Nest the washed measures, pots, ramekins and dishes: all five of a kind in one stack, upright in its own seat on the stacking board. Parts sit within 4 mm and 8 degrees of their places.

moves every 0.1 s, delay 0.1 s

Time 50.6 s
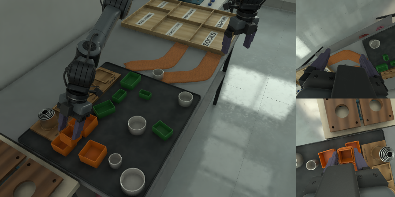C546 R431664366469589467415489551051e469600471 L584635447500600500408500461094e611611528

R481505502
R492504501
hold
hold
hold
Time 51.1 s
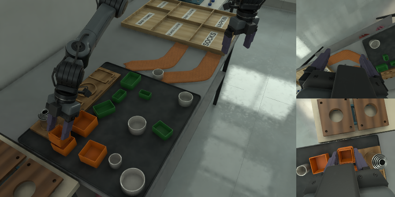C546 R423666367469589466414489550051e466598470 L584635447500600500408500461094e611611528

R501500501
R501501501
hold
hold
hold
R500502501500499500500
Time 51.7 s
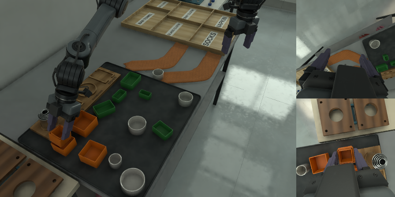C546 R424666367469589466414489550051e466598470 L584635447500600500408500461094e611611528

R501505501
R501506501
R502505501
R503503502
R504502502
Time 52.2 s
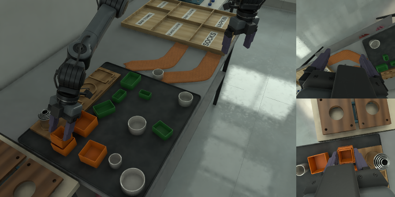C546 R424668367469589465414489549051e466599471 L584635447500600500408500461094e611611528

R502502500501500498500
R499503499502500495500
R497503498502500493500
R497504499502500492500
R497504500502500492500
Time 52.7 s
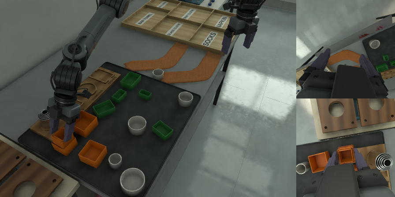C546 R424670367476592468413494549051e467597468 L584635447500600500408500461094e611611528

R498504500502500493500
R499510500
R499516501
R499514502
R499507500
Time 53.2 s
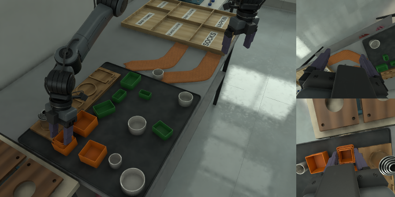C546 R423676368484594470413500549051e466593462 L584635447500600500408500461094e611611528

hold
R500500499
hold
hold
R500500500500500500519
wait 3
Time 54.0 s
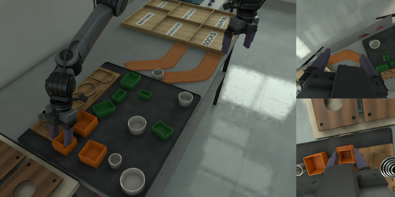C546 R423677368483594470413500549051e466592461 L584635447500600500408500461094e611611528

hold
hold
R500501501
R501504500
R502507500
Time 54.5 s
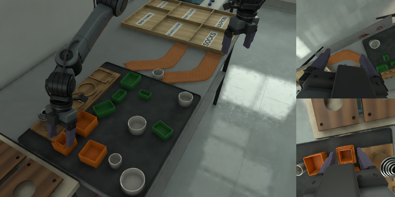C546 R423677368483594470413500549070e466592461 L584635447500600500408500461094e611611528

hold
hold
R500500499
hold
hold
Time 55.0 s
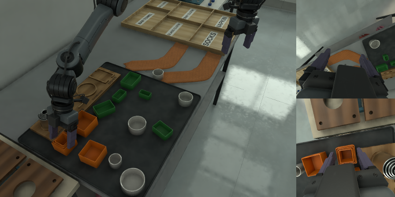C546 R424679368483594470413500549070e466592460 L584635447500600500408500461094e611611528

R500500500500500500483
hold
hold
hold
hold
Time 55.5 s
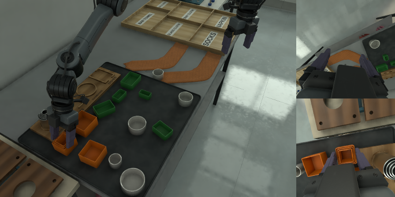C546 R424679368483594470413500549060e466591459 L584635447500600500408500461094e611611528

hold
R500498500500500500492
R501490499
R503479498500500499500
R510470495501499498500
R519467491501498497500
R531476486501497495500
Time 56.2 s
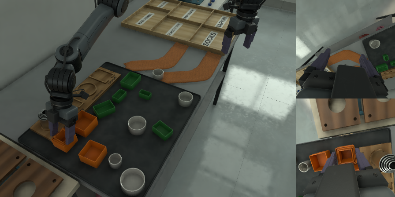C546 R426671367485594470412501548060e467594463 L584635447500600500408500461094e611611528

R539488483502497494500
R541496482502497494500
R537499484502497494500
R527501489502497495500
R518503493
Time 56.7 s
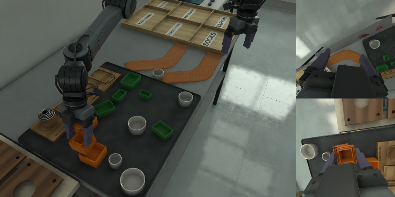C546 R446664358496596473410508543060e475593456 L584635447500600500408500461094e611611528

R509502497
hold
hold
R499500500
hold
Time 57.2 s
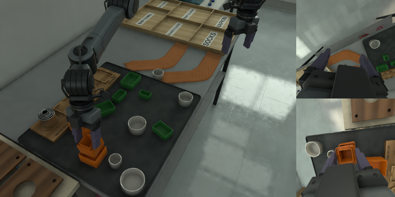C546 R450665357499596474410510542060e476592455 L584635447500600500408500461094e611611528

R499504501
R499507502
R499508502
R500506501
R498503499
